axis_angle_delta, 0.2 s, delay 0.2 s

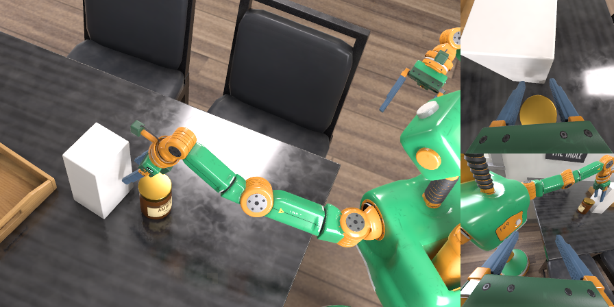R 279 -50 243, -42 73 -53, 85 52 4, 80. L 412 583 123, 40 39 -83, 72 -70 1, 52. Camera -397 743 1349, 52 -27 -81, -36 -93 7

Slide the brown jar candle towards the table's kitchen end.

right position: 0.0 0.0 0.0; rotation: 0.89 -0.45 0.09 0.1
left position: 0.0 0.1 -1.4; rotation: 0.78 -0.18 0.60 0.9
